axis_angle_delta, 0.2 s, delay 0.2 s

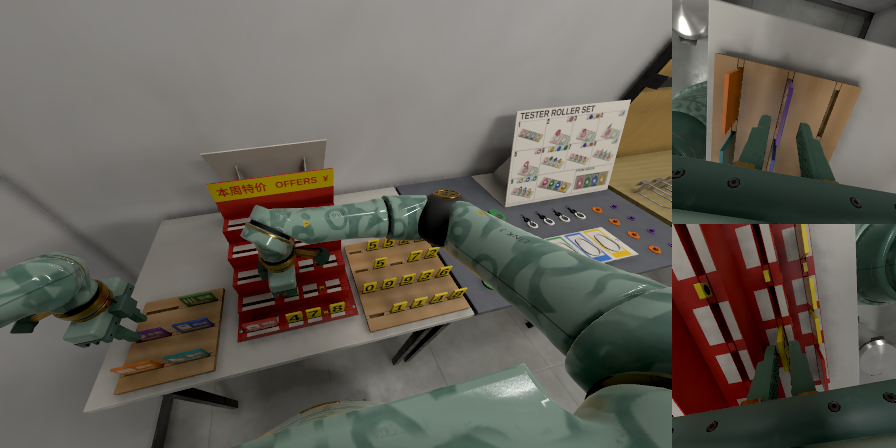R 384 37 100, 1 0 -100, -100 0 -1, 13. L 376 378 73, 0 1 -100, 100 0 0, 30. Base. Camera 119 -17 591, 66 -15 -74, -22 -98 0

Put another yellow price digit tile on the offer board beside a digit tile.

right position: 0.0 -2.1 4.3
left position: 0.0 0.0 0.0; rotation: 0.98 -0.12 -0.16 0.1
base: 0.0 0.0 0.0
